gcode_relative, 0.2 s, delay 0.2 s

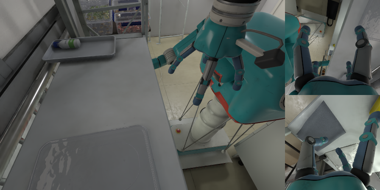R 519 -332 507, 1 -5 -100, 97 23 0, 32, tips 0 -24 122, 94 0 110, 0 21 121, -92 0 112. L 361 198 1115, 0 -1 -100, 50 86 -1, 126, tips 0 73 123, 73 0 123, 0 -73 123, -73 0 123. Camera 523 410 1328, -6 -64 -77, -99 12 -2

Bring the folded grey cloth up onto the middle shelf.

T1 G91 G1 X0.0 Y-1.6 Z0.0 A0.2 B-0.1 C-0.6 S39.5
T1 M100 (index) -1.4 0.0 0.4
T1 M100 (ring) 1.1 0.0 0.9
